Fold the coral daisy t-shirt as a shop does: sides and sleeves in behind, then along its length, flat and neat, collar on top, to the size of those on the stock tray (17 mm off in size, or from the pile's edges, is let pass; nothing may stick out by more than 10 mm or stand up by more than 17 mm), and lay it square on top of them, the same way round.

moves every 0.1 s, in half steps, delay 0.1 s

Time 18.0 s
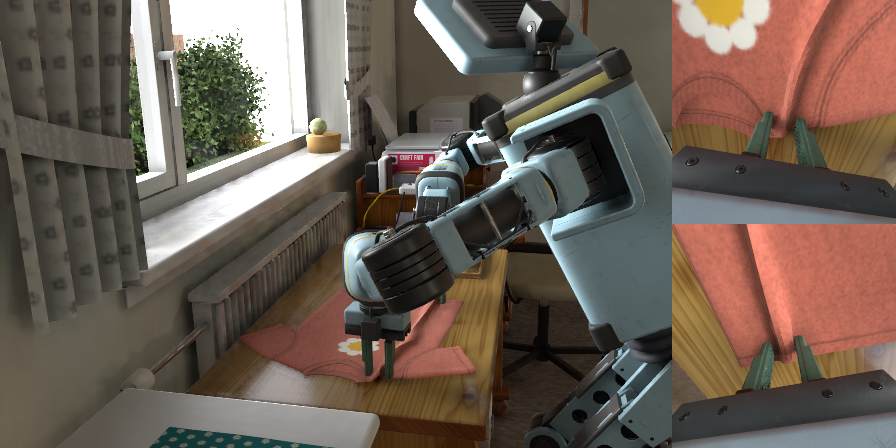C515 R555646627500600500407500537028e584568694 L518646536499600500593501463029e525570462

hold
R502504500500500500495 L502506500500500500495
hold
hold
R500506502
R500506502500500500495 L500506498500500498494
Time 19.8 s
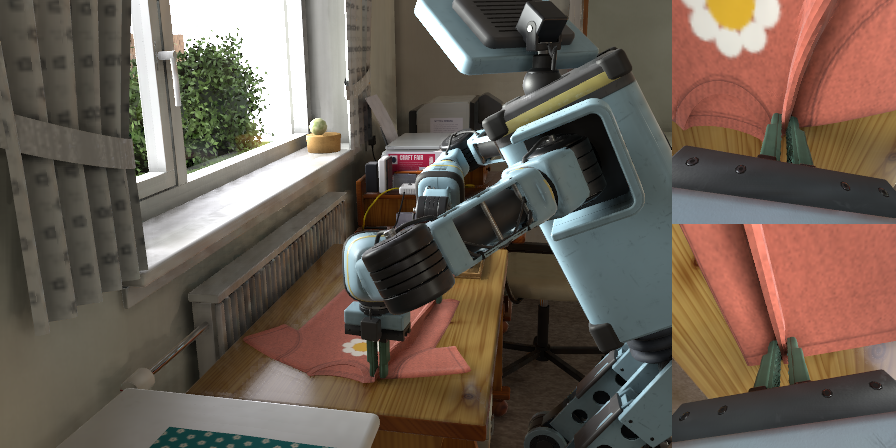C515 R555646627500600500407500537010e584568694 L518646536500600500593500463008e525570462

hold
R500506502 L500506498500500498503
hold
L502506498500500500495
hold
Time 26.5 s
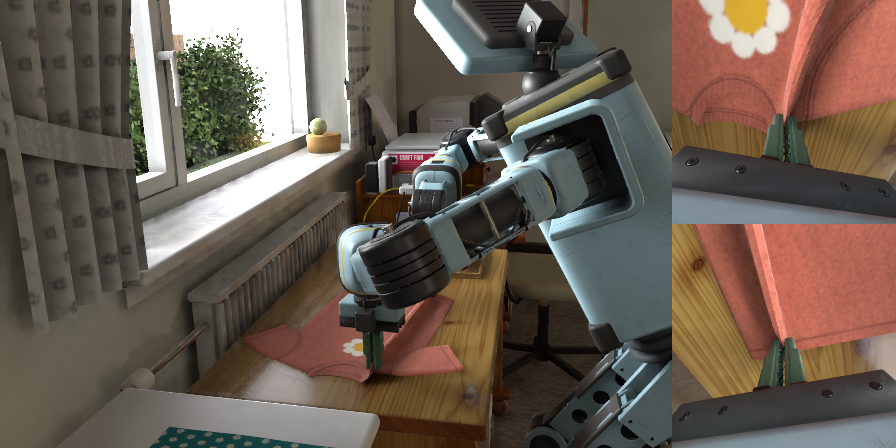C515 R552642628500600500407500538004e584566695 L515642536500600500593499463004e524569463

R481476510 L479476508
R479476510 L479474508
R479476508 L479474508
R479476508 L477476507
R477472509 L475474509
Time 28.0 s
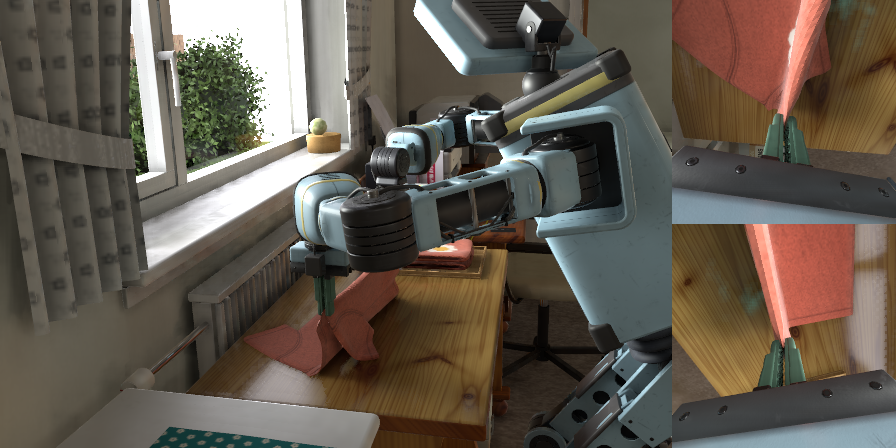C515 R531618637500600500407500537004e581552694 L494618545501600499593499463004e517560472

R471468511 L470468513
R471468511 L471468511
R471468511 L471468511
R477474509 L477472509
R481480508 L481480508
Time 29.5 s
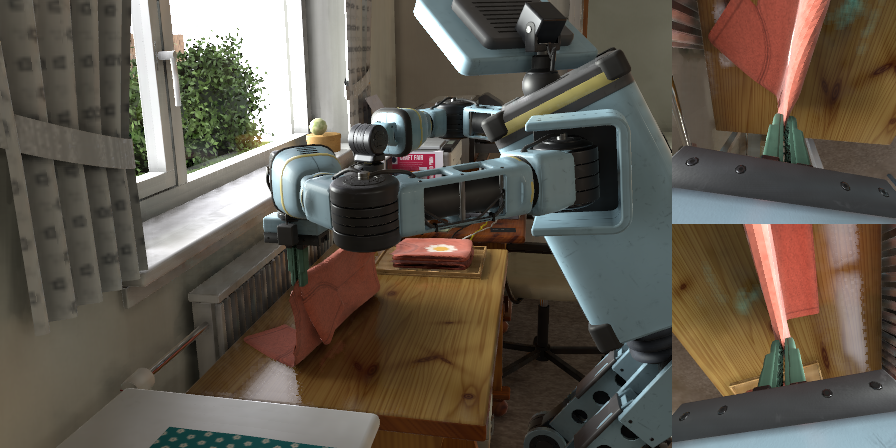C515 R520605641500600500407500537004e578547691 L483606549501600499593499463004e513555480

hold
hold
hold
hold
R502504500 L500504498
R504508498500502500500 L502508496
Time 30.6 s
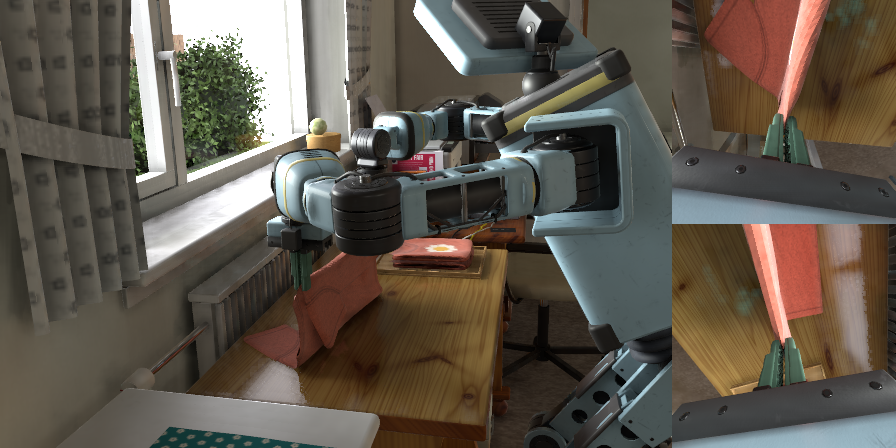C515 R522608640499600500407499538004e578548692 L484608548499600500593501463004e514556477

R521520492502500504500e511502509 L521522490502500504500
R523522493502500504500e509500507 L523522491502500504500
R523522493502500504500 L521522490502500504500
R521522490502500504500 L521522490502500504500
R521522492502500504500 L521522492502500504500
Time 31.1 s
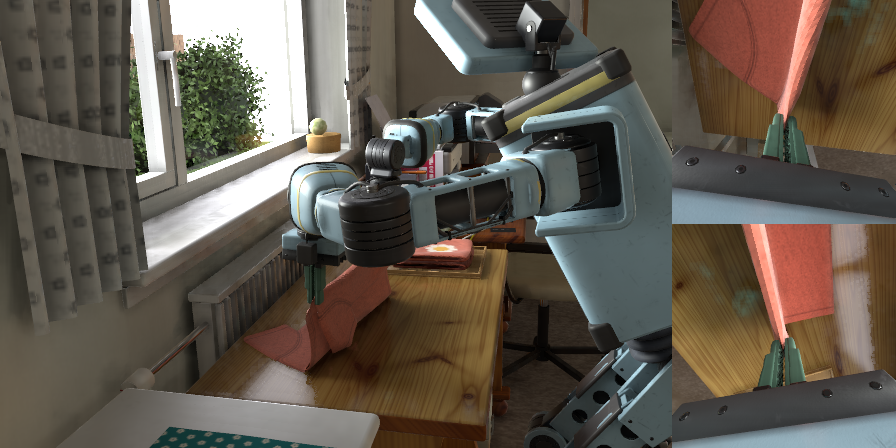C515 R528614638495600501407495538004e581550694 L490614546495600501593505463004e517558472

R521522492502500504500 L521522492502500504500
R521522492502500504500 L521522492502500504500
R523522491502500504500 L521522490503500504500
R523522491502500504500 L523522491
R521520492503500504500 L521522490502500504500
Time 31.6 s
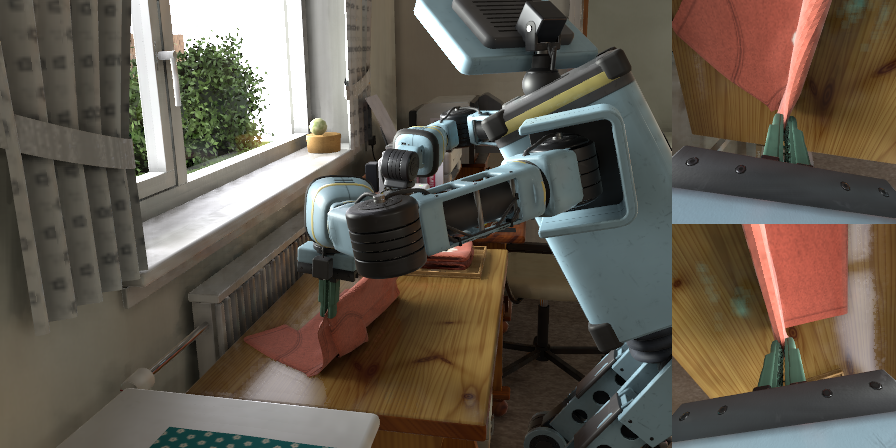C515 R533620636491600503408491538004e583553695 L496620544491600503592509463004e519561468

R521520492 L521522490502500504500
R523522493502500504500 L521522490502500504500e510502485
R523522493502500504500 L521522492502500504500
R519520492503500506500 L519520492501500506500
R517516492503500508500 L517516492503500508500
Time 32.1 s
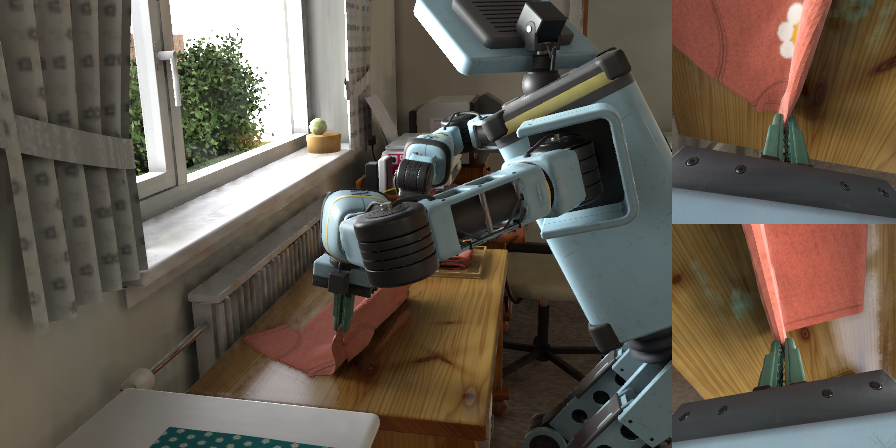C515 R539626634487599505408486537004e584557696 L502626541487599505592513463004e522563464

R519516492503500508500 L517516492503500508500
R519516494503500508500 L519516492503500508500
R517516494503500508500 L519516494505500509500
R517516494503500508500 L517516494505500509500
R517516494503500508500e497506496 L517516492503500508500
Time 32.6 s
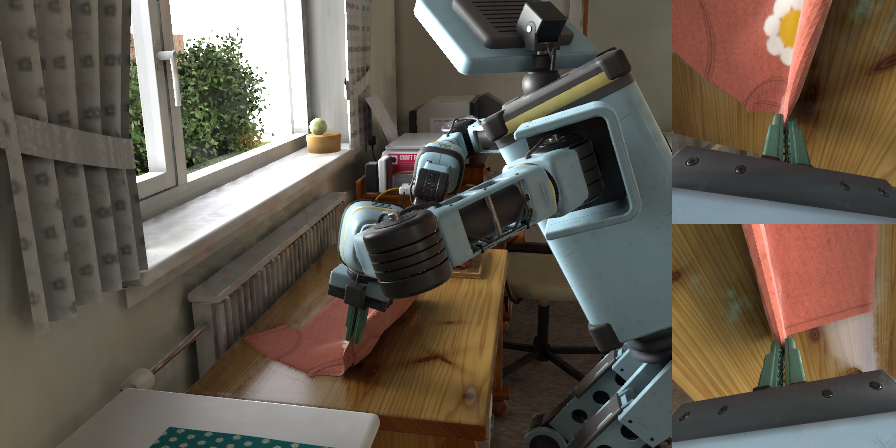C515 R544631631480598508410478537004e584560696 L507631539480598508591522464004e526565460

R517514494503500508500e497506496 L517516492503500508500
R517514494505500509500 L517516492503500508500
R517516494505500509500 L517516494503500508500
R517516494503500508500 L515514494503500510500
R515512494503500508500 L515512494503500510500
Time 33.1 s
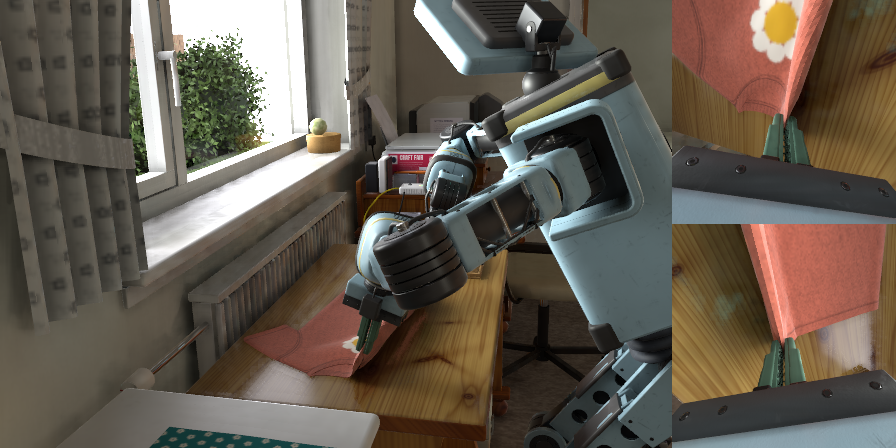C515 R548635630472595512412470536004e584563695 L511635537472595511588530464004e529567456

R517512494503500508500 L515512494505500509500
R515514494503500508500 L515514494505500509500
R513514495503500508500 L513514493503500508500
R515512496503500508500 L515512494503500508500
R515512496505500509500 L515512496503500508500
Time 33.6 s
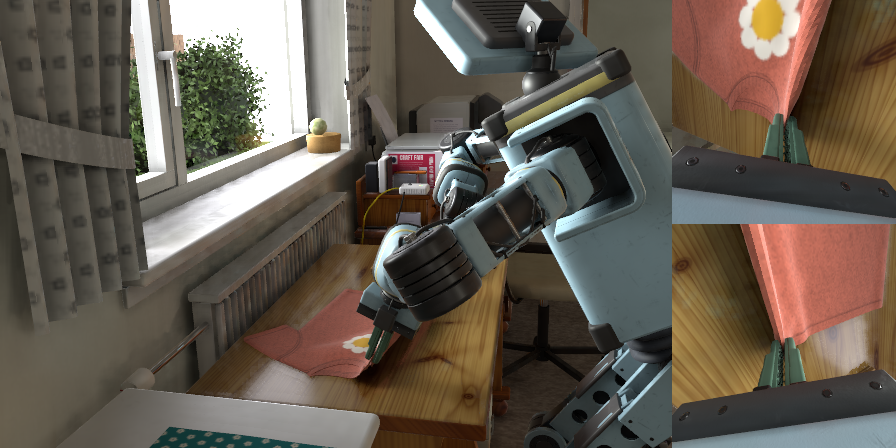C515 R552638628464592514414462535004e583568694 L515638536464592514586538465004e532570453

R515514494505500509500 L515514496503500508500
R515512494503500508500 L513514493503500508500
R515512494503500508500 L513512493503500508500
R513510495503500506500 L513510495503500508500
R511508495502500504500 L513508495503500506500
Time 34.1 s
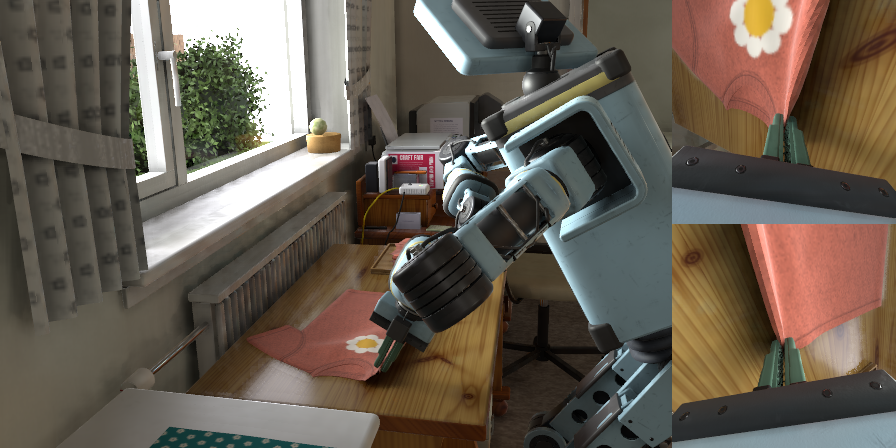C515 R556642626457589517418454533004e583574691 L519642534457589517582546467004e535572451

R511508495502500504500 L513508495502500504500
R510508497502500504500 L511508495502500504500
hold
R504502498
hold
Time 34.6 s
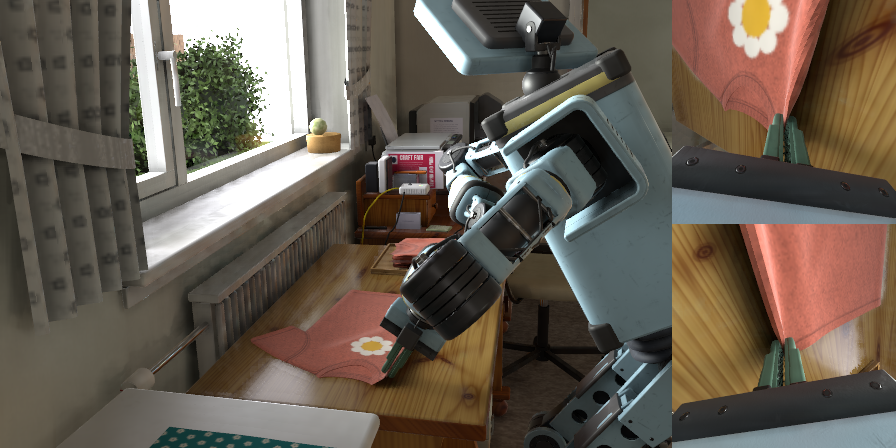C515 R559644625454587519420450533004e583577690 L522644533454587519580550467004e537574450

R500500500
hold
R500500502500500500506 L500500500500500500514
R500500502 L500500500500500500507
R498498502500500500503 L500500500500500500504
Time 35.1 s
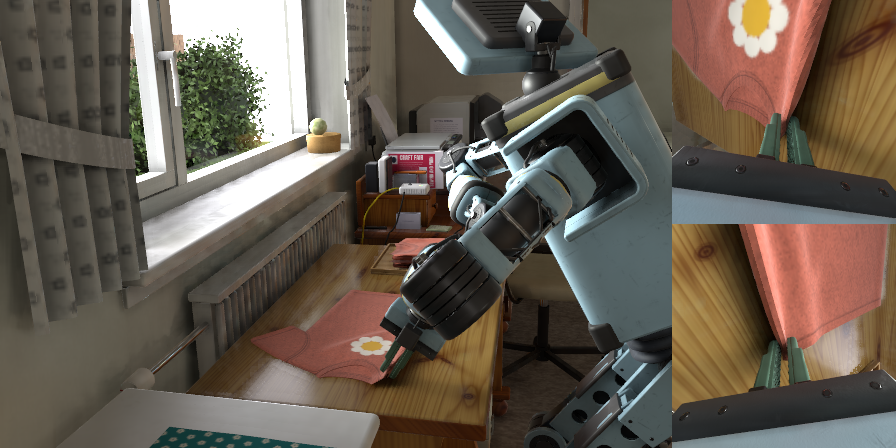C515 R559644625454587519420450533010e583577690 L521644533454587519580550467016e537574450

hold
R500498500500498500505 L502498500500500500506
L502496500498500498500
R502496500500500498505 L500496500498500496505
R502496500498500496500 L500498500498500496500
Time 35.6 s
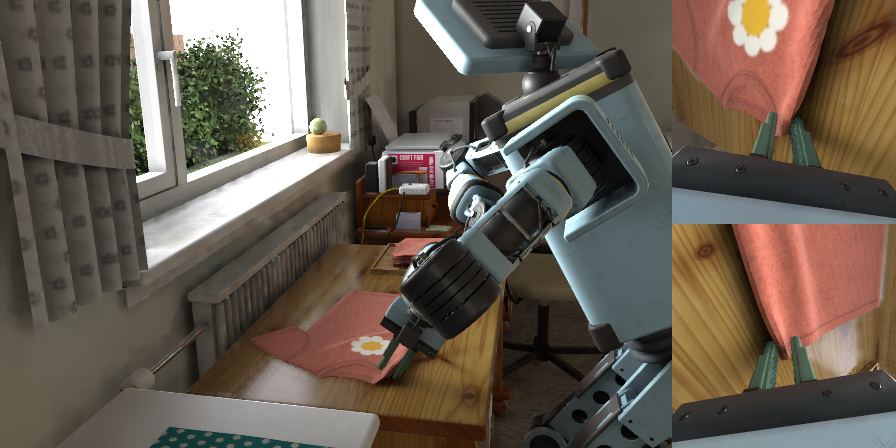C515 R559643626454587518419450532023e583577690 L522643533455587518581549467024e537574450

R500496498497500494508 L500496498498500496508
R500494498497500492500e496484503 L502494498497500492500
R502490500497500490508 L502492500495500489508
R504490498495500489500 L502490500495500489500
R504488498495500487503 L504486498495500489500
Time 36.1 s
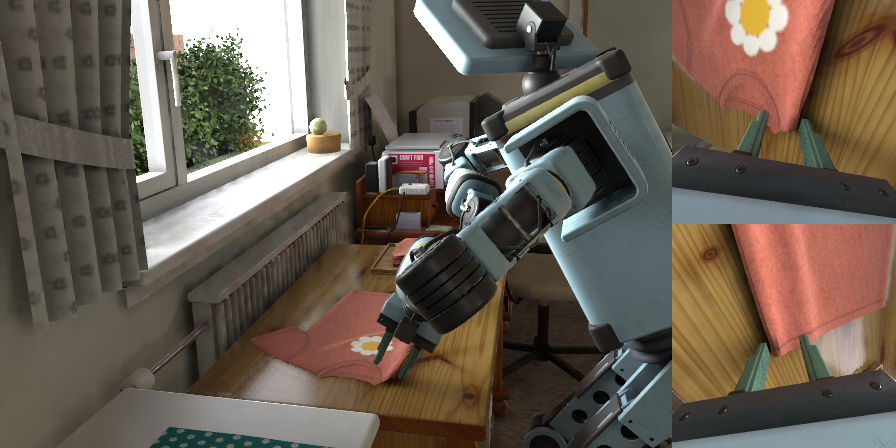C515 R559641625460590516416457533039e582574691 L522642533461591516584542466040e536572451

R502482500496500485500 L504480498494500485500e487480505
R500476502494500481500 L500476500492500481505e483478506
R500474502492502481500 L500474500492500481500e483478508
R500476500492500483500 L500476500494500483500
R500486498495500489500 L500484500495500489500
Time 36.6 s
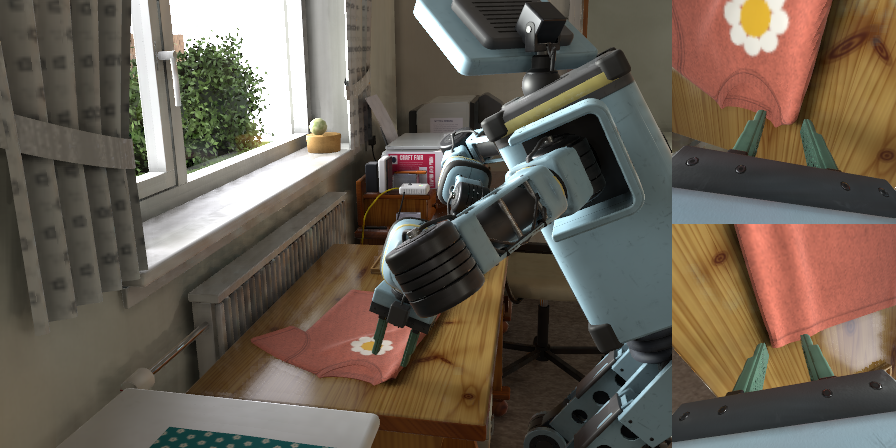C515 R560636625475596510411473536042e583568694 L523636533475596510589527464045e533567452

R500496500500500496505
hold
hold
R500500500500500500497
hold
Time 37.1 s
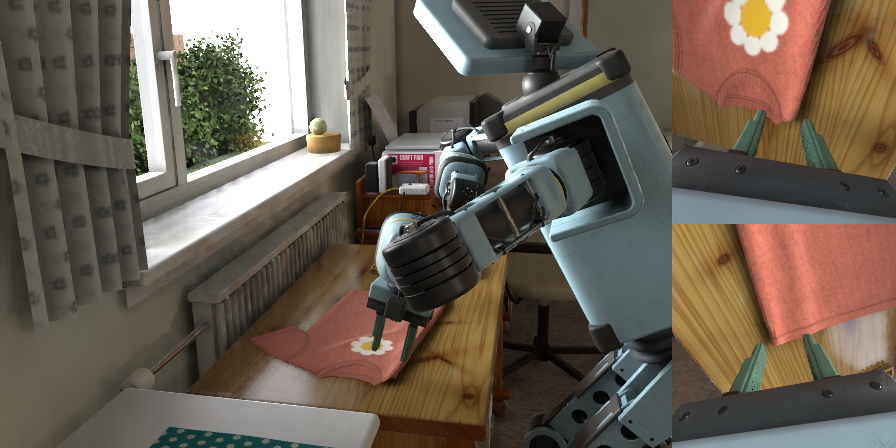C515 R560635625478597510410476536047e583566694 L522635533478597509590524463045e532566453

hold
R487484505497500496500 L487484507498500496500
R475468509495500489500 L475468511497500490500
R469462510495500487500 L470460515495500487500
R469462510495500487500 L470462513495500487500
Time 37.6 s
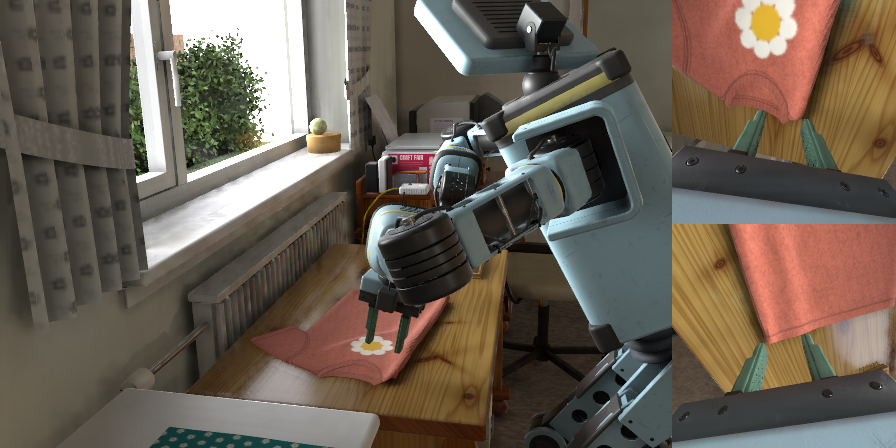C515 R556630627482598507409481536044e584563696 L519630534482598507591519463045e530565454

R469462510493500487500 L470462513495500487500
R469462510493500487500 L468462514495500487500
R456470517495502489500e498474500 L455468519495500489500
R441478523497502492500e493478495 L443476523497500492500
R435480524497500494500e491484493 L436480527497500494500
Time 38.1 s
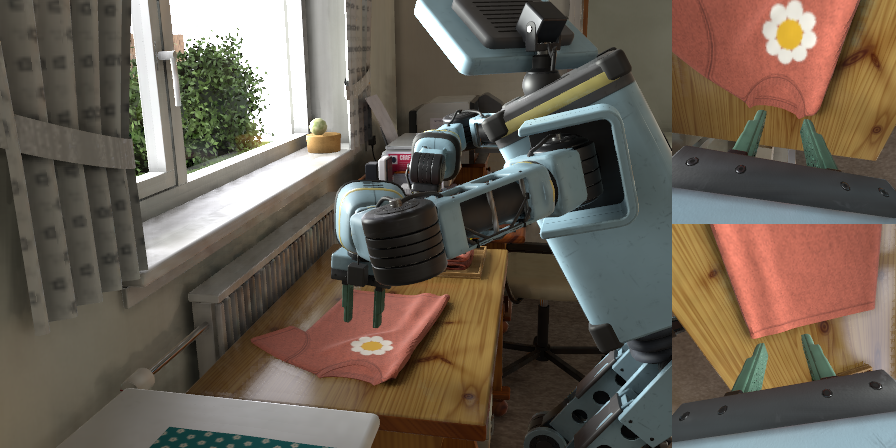C515 R546621630493600502408493538044e585555697 L509621539493600503592507463045e524561460

R435480524497498494500e487488490 L434480526497500494500
R435480524499500494500 L434480526497500494500
R439484525499500494500 L439484525497500494500
R449492520498500496500 L449490520
R462502514 L462500516
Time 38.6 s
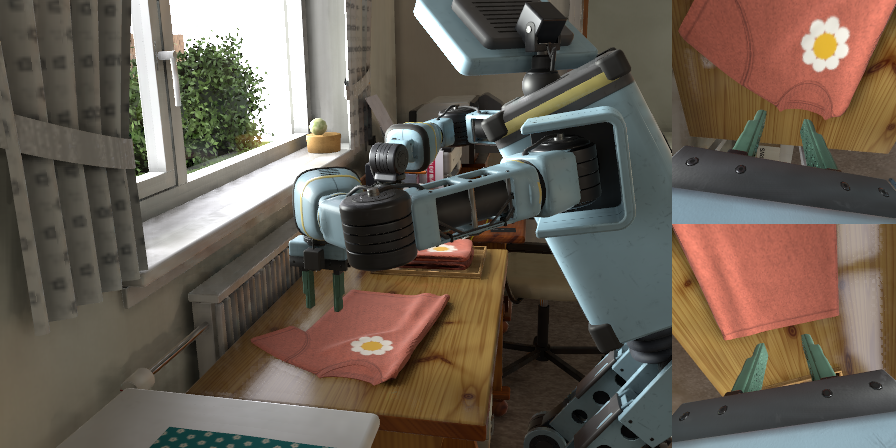C515 R529616637500600500407500537044e581552694 L492616546500600500593500462045e517559472

R468504512 L469506510
R471504511 L471506511
R481504506 L481504508
hold
hold
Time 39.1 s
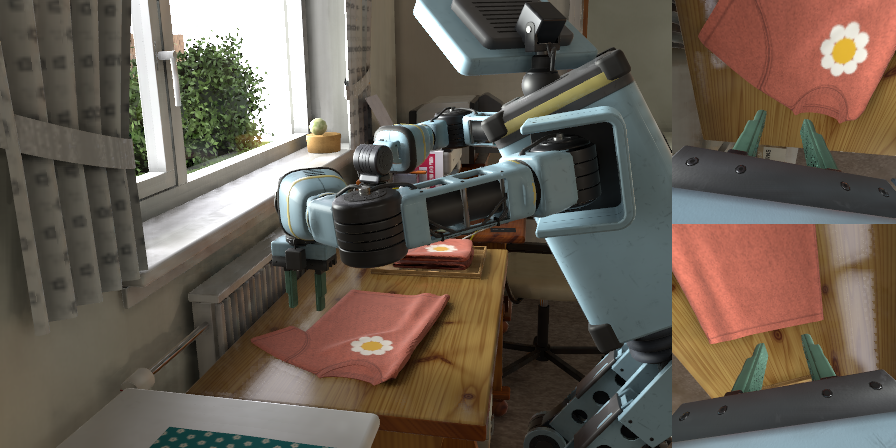C515 R522617640500600500407500537044e578553692 L485617549500600500593500462045e514560477

hold
hold
R500510502 L500510500
R500522502 L498522500
R498532502 L498532500e500506502
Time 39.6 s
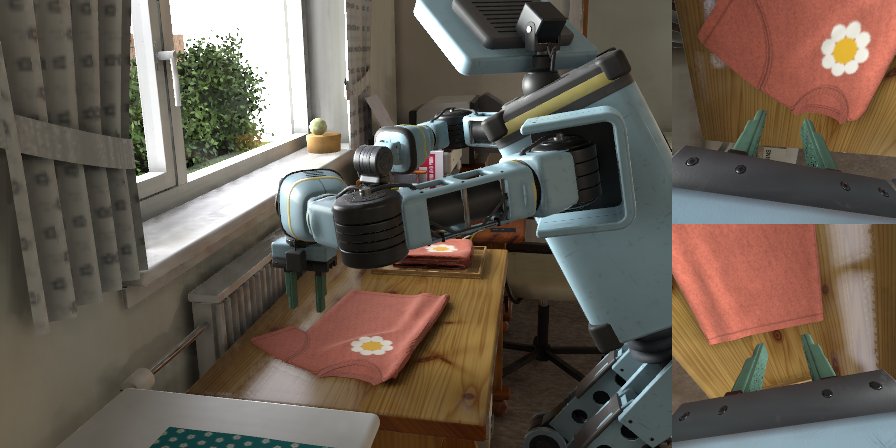C515 R522618640500600500407500537044e578553692 L485618548500600500593500462045e514560477

R498536500 L498536502
R498540500e497512496 L498538502
R496542502 L498542502
R498544502 L498546502
R500546500 L498546502
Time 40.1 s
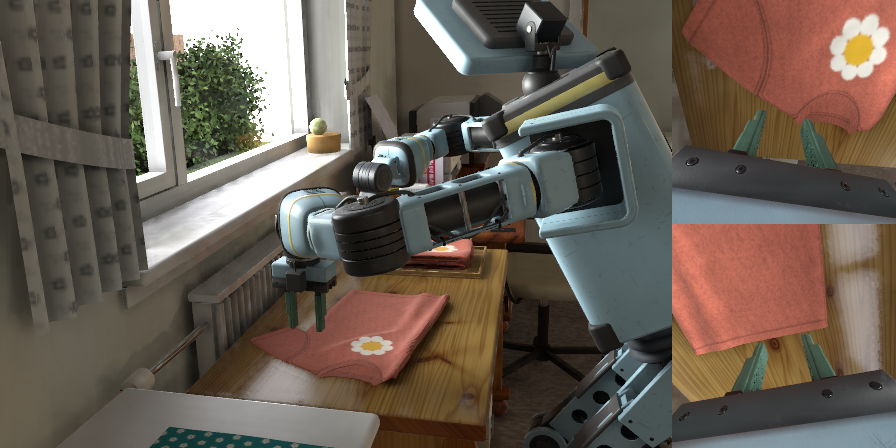C515 R522629640500600500407500537044e577557691 L485629549500600500593500462045e514563478

R496544502 L498544502
R496544502 L498544500
R498542502 L498542500
R498538500 L498538502
R498532500 L498532502
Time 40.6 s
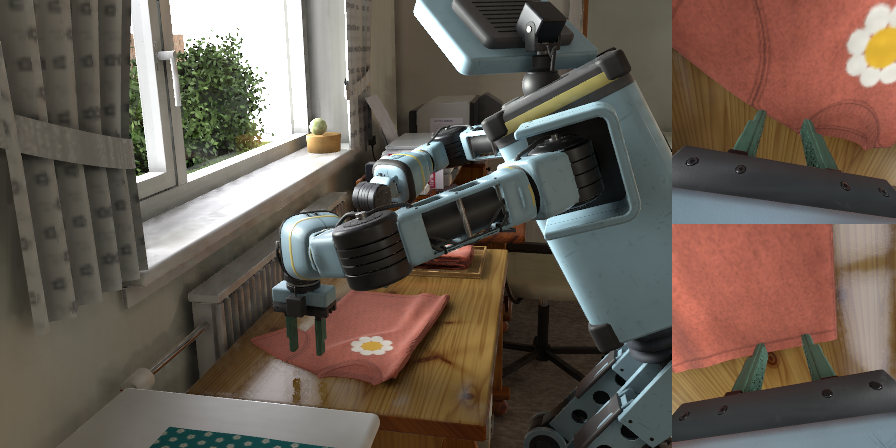C515 R521641641500600500407500537044e577564689 L484641549500600500593500462045e515569480

R500526502 L498526500
R500514500 L500514498
L500504500
hold
hold
L500500500
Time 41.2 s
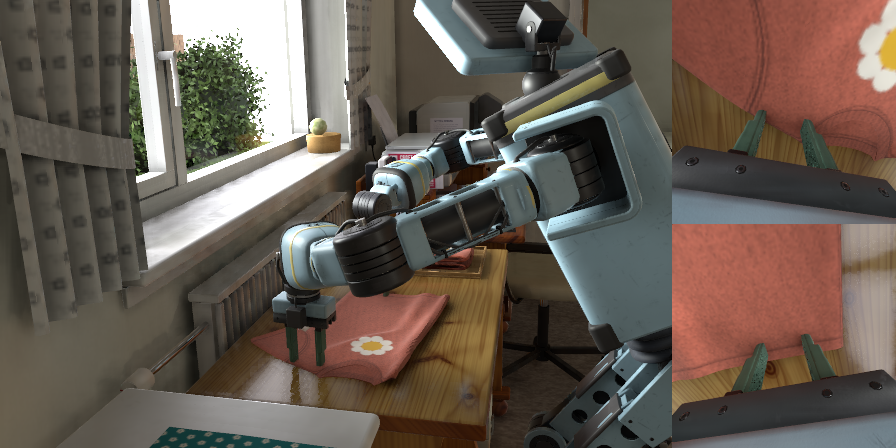C515 R521645641500600500407500537044e576567688 L484645549500600500593500462045e515572481

R500502502 L500504500
R500504500 L500506500
R500506500 L500508500
R500506500 L500508500
R500506500 L500508500
R500506500 L500508500
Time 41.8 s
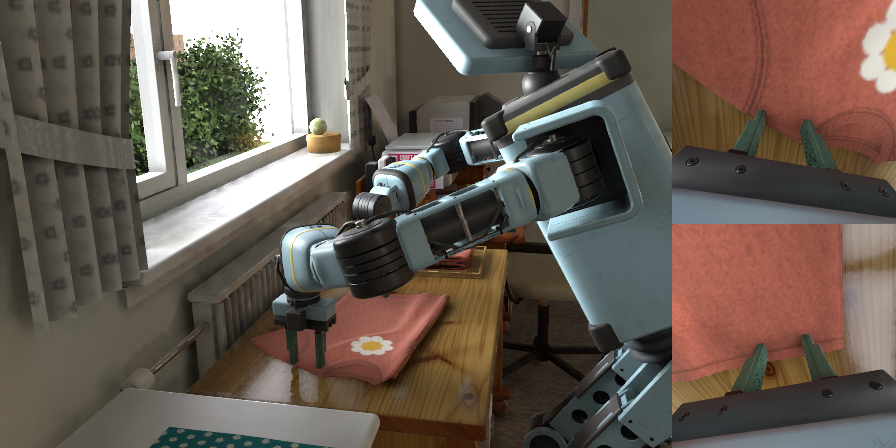C515 R521646641500600500407500537044e576567688 L484646549500600500593500462045e515572482

hold
R500506500
L500508500500498500500
hold
hold
hold
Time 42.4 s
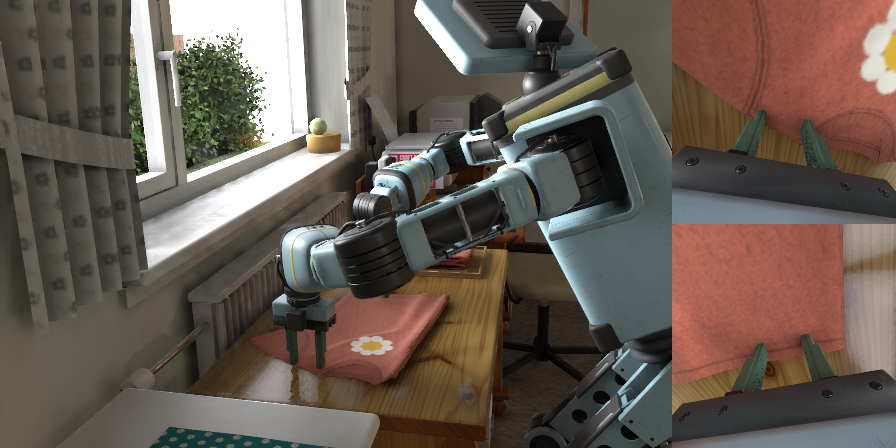C515 R521646641500600500407500537044e576567688 L484647549500600500593500463045e515572482

hold
R500506500500500500496 L502506500500500500494
hold
R502506498500500500490 L502506498500500500492
R504506498500500500496 L504508498
R506506499 L504508498500500500497
R506506499 L504508497
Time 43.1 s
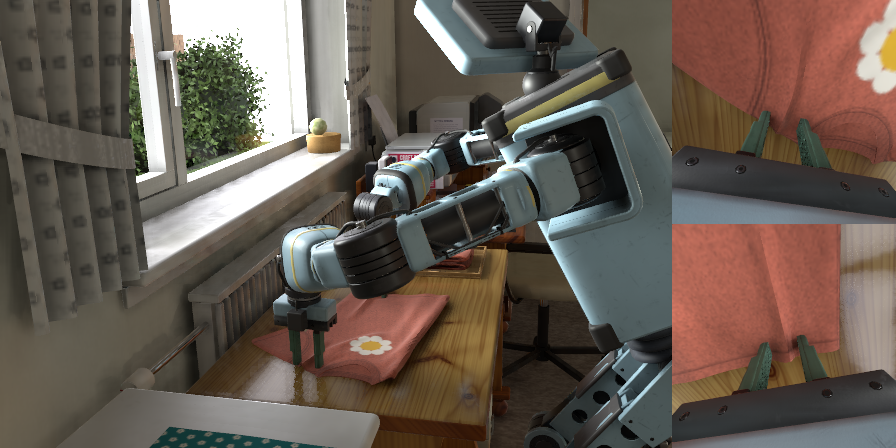C515 R521646640499600500407499537035e577567688 L484647549500600500593500463035e515572482

R506506499500500498492 L504508497500500500497
R506506499 L506508497
R506506499 L506508497500500500497
R504506498500500500497 L506508497
R506506499500500500494 L504508497500500500497
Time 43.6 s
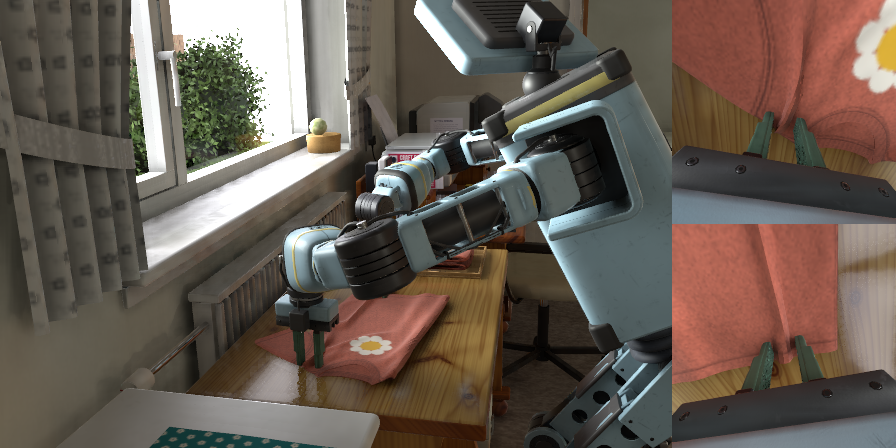C515 R522646640499600500407499537029e577568688 L485647549500600500593500463027e516572481

R506506499 L506508497
R506506499500500498497 L504508497500500498497
L506508497
R504506498500500500497 L506508497498500500496
R506506499 L507508495
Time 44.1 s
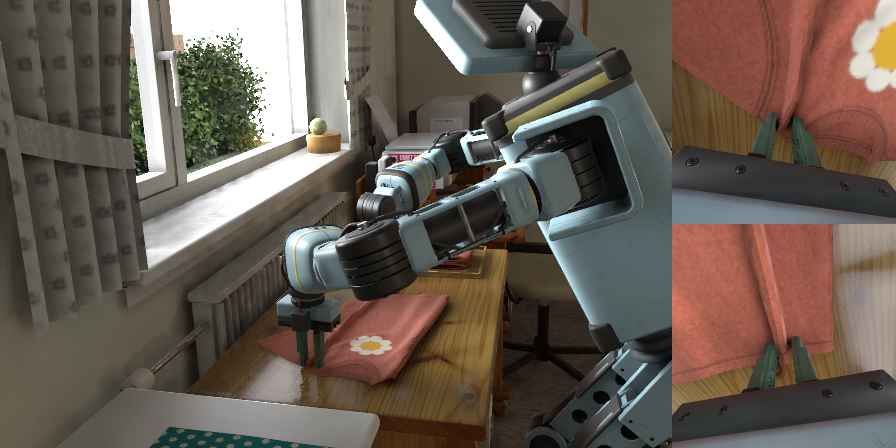C515 R523646640500600500407499537020e577568689 L486647548500600501593500463021e516573480

R506508499498500498496 L506508497500500500496
R506506497 L506508497
R506506497500500498496 L504508497500500498497
L506508497
R506506499500500500497 L506508497498500500497
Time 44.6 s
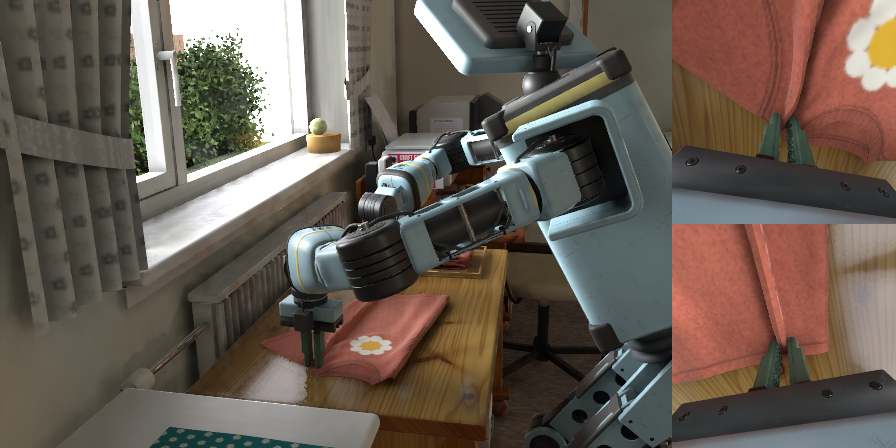C515 R524646639500600500407500538011e578568689 L487647548500600501593501463010e516573479

R506506499
R506508499500500500497 L504508497500500498497
R506506499 L507508495500500498500
R506506497
L506508497
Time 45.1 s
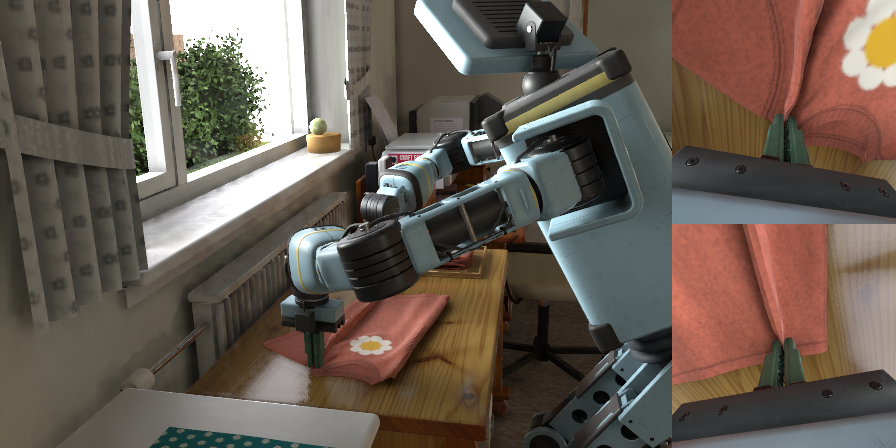C515 R525646639499600500407499538004e578568690 L488647548500600501593501463004e516573478

hold
R504506498500500498490
hold
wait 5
R504504498 L505504495
R506500499498498498500 L505500495498500498500
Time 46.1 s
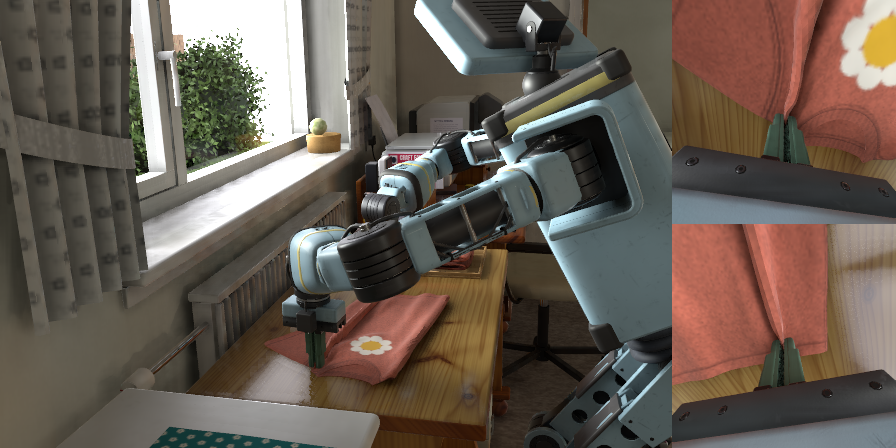C515 R525646639499600501407499538003e578568689 L489647548500600501593501463004e517573478

R508496499 L505494495
R508490499 L505490495
R512484497 L511484493498500500500
R517480494 L517480492
R519478492 L519478492
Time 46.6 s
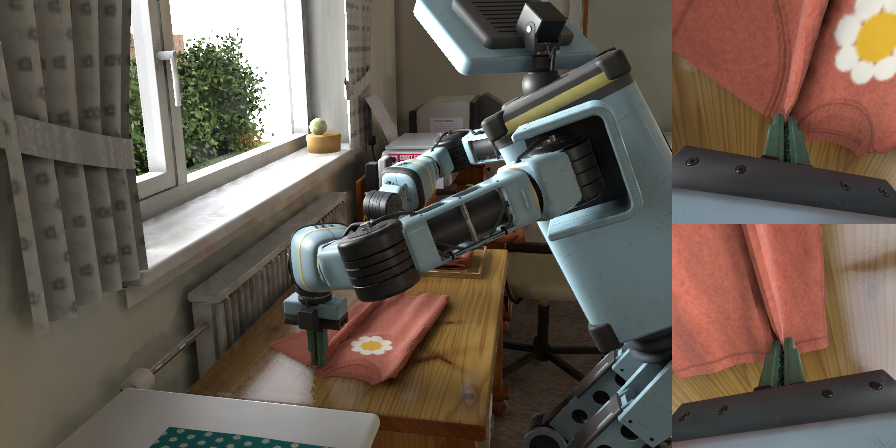C515 R527644638500600500407500537003e579567691 L490644546500600500593500463004e517572477

R521478492500500498500 L521478492
R521480492 L521478492
R521480492 L519478492
R521478492 L519478490
R521478492 L521478492
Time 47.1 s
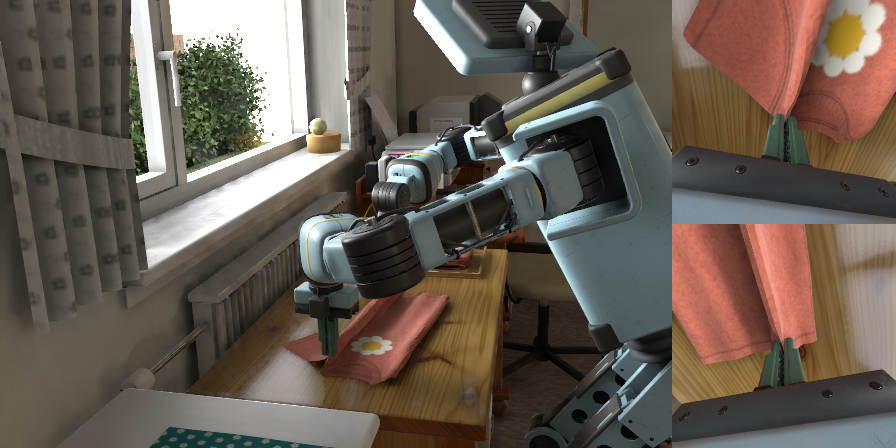C515 R533638636500600500407501537003e581564693 L496638544500600499593500463004e518569473

R521476492 L521478490
R523476491 L523476491
R523474491 L525476491
R523474491 L525476491
R525474491 L523474491
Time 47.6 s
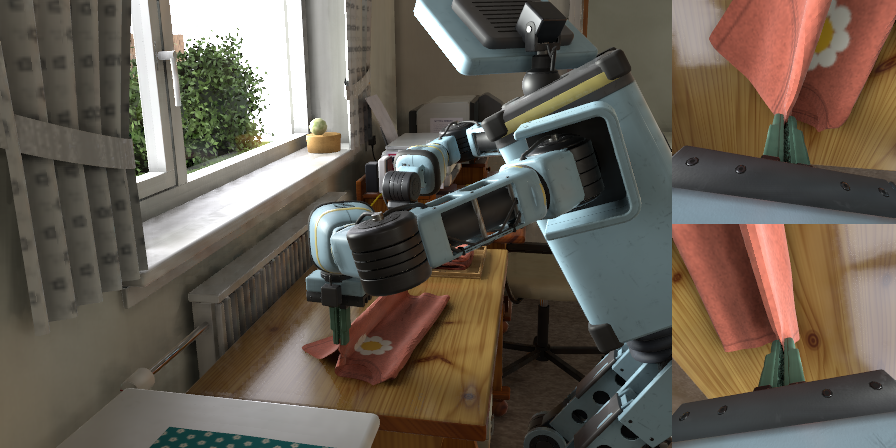C515 R539632634500600500407501537003e583562695 L502632542500600499593500463004e520567468

R525476491e505482507 L523474491
R523476493 L524474489
R523474491 L524474489
R525474491 L525476491
R525474491 L525474491
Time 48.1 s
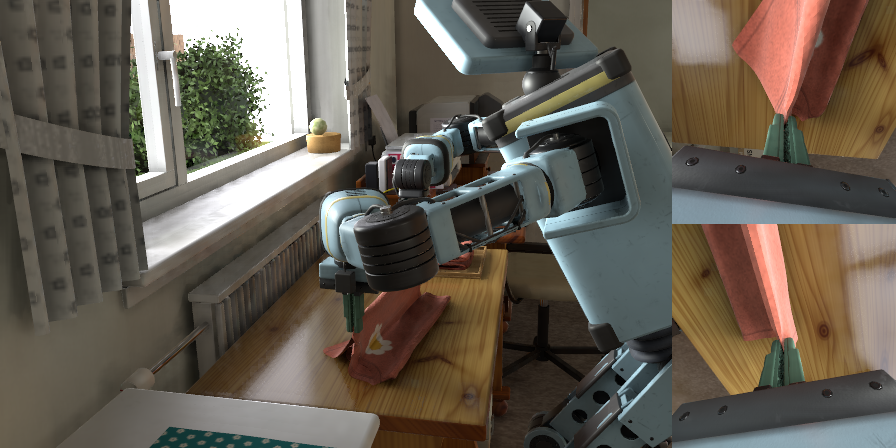C515 R545625631500600500407501537003e584558696 L508625539500600499593500463004e522563464

R525474491 L523474491
R523474491 L523474491
R523476493 L525476491
R525476493 L523474491
R525474491 L523474491
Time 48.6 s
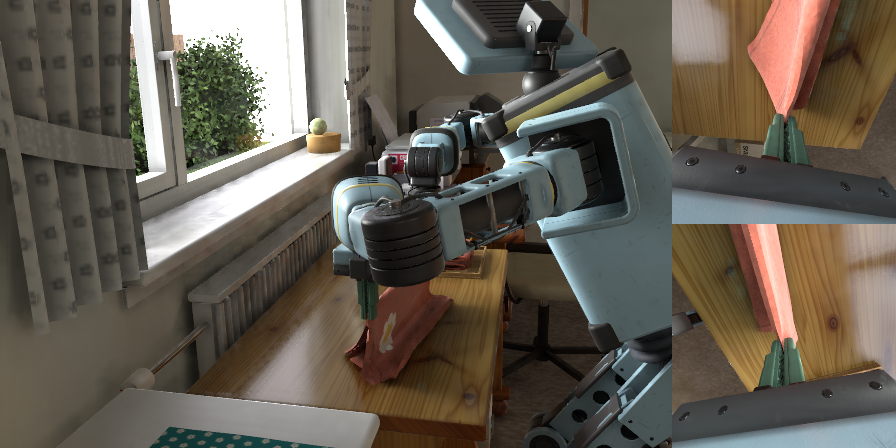C515 R551618629500600500407501537003e585555697 L515618537500600500593500463004e524561461

R523474491 L523476491
R517480494 L519480492e505486489
R513486495 L513484493e503486494
R510488497 L509488495
R510488497 L511490495
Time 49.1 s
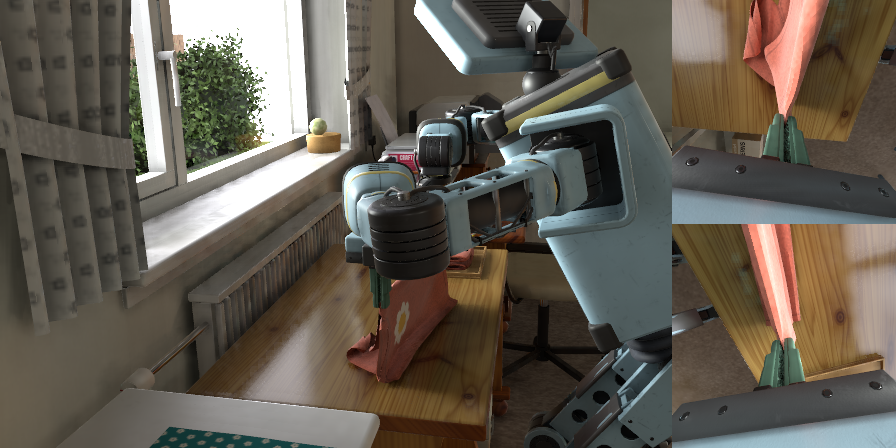C515 R557612626500600500407501537003e586552698 L520612534500600500593500463004e526558458

R509488495 L510488497
R509490495 L508488497
R506492499 L504492498
L502498498
hold
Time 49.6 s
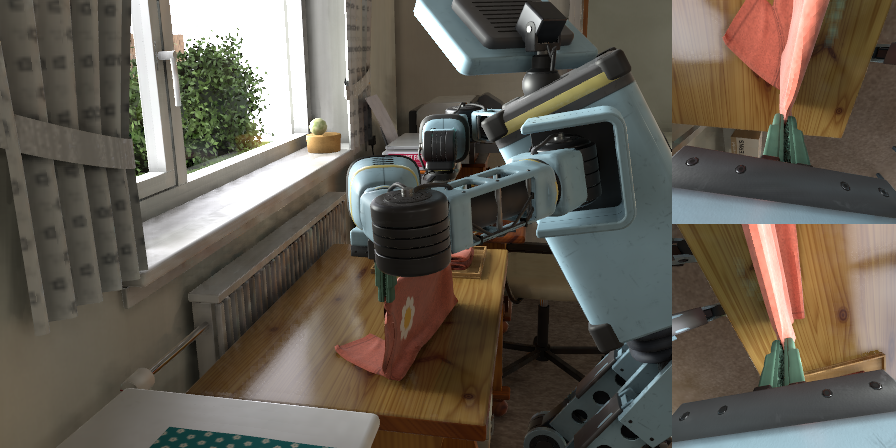C515 R559609626500600499407501537003e586551698 L522609533500600500593500463004e526556457

hold
hold
hold
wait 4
R504498498 L504496498
R508496497 L508494497
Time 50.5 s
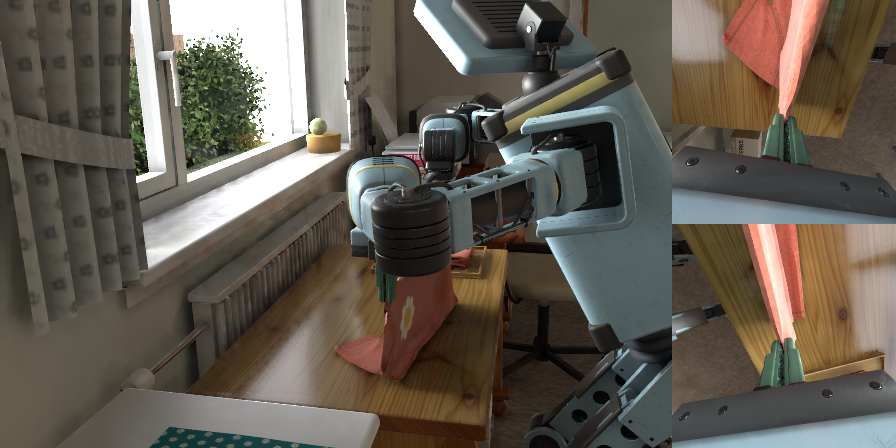C515 R559609626501600499407501537003e586551698 L522609533500600499593500463004e526556457

R509492495502500500500e496488500 L508492497
R509492495 L508492497
R509494495 L508492497
R508496497 L506494497
R506502499 L504502498
